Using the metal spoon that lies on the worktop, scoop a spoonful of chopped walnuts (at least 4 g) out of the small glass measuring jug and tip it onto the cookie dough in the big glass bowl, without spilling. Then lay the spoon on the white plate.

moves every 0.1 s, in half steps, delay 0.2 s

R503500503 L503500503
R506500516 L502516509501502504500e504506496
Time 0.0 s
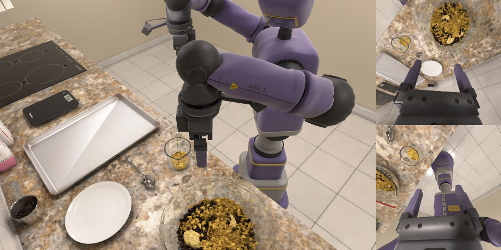C544 R488593414500600500507500600068e514565461 L499590326500600500494500400068e551564328

R512504535e507494532 L500540516504504510500e516520485
R515506551e515486548 L503566521509506516500e523550469
R516504563e519486555 L506586524510508520500e527580461
R518504569e519498558 L501596526510510520500e530574468
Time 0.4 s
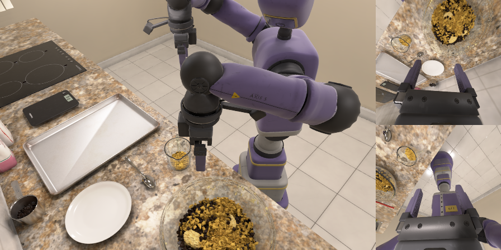C544 R490594420500600500507500600068e516563468 L498599329493600503491503400068e555570324

R517504573e517508562 L499596523510510520500e536542487
R519506579e522512564 L497592521510510518500
R525508582 L493584522508514512494
R528508582 L474562531501522504500
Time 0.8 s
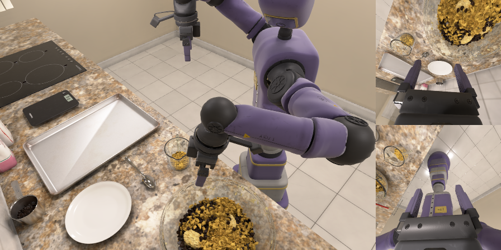C544 R493595436500600500506500600068e521564483 L497621334478597512482509402068e563581319

R526506581 L449534539495528497500
R523506584 L434518543493528493494e378628501
R522508588e551516554 L425512542493528493500e365628534
R524508591e554516551 L422510548491530492494e369582554
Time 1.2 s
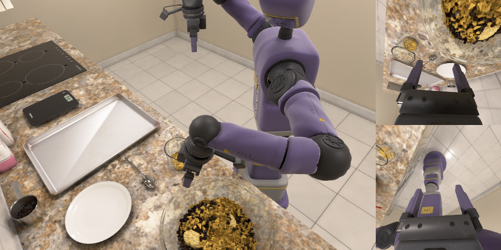C544 R499597454499600499506501600068e529569498 L486630342482597516463508407056e548597318

R524508591e547526544 L424518553488530492500e389532561
R522508588 L429530552488530495494e408508560
R519506582 L435546544489528496500
R518504575 L442560538492524497494
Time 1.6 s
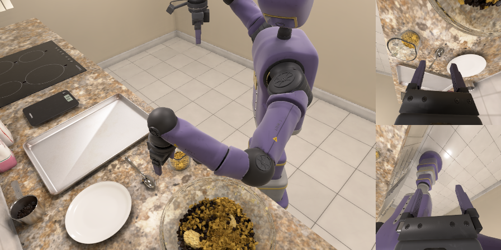C544 R503600474500600499506501600068e541574509 L469635353490599512443504418044e523608330

R518506569 L447568534492522497500
R519506563e535512515 L453564528493520498500
R518506556e536502511 L460554522493516498500
R516504539e524500506 L475540514494510500500
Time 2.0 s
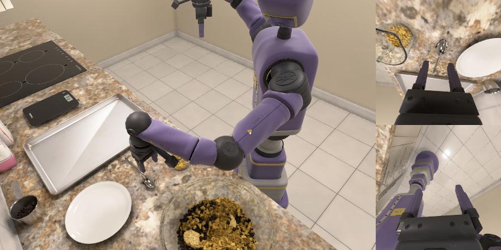C544 R506601489500600499506501600068e550580514 L455649361495600507429501430038e512611343

R509500519e508498501 L491520505
hold
hold
hold
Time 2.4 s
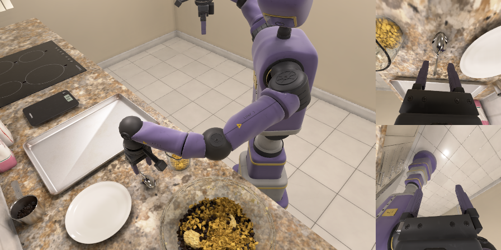C544 R508602495500600500506500600068e554581515 L451654363495600505426500433038e509612348

hold
hold
R506498498 L507498499
hold
L507500499
